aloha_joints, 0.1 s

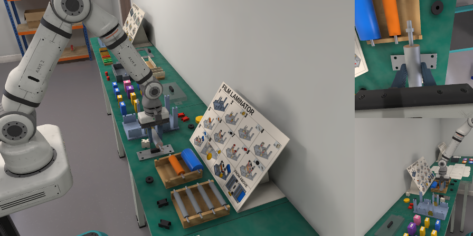R joints 2 30 122 0 28 -88, 503 -18 101, 0 0 -100, -100 6 0, 29. Torso joints 537. Base. Camera 205 -889 789, 35 76 -55, 90 -43 -3
[0.039, 0.531, 2.122, -0.007, 0.487, -1.543, 0.27, 0.537, 0.000, 0.000, 0.000]

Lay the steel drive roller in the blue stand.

[-0.078, 0.484, 2.110, -0.003, 0.544, -1.424, 0.19, 0.537, 0.000, 0.000, 0.000]
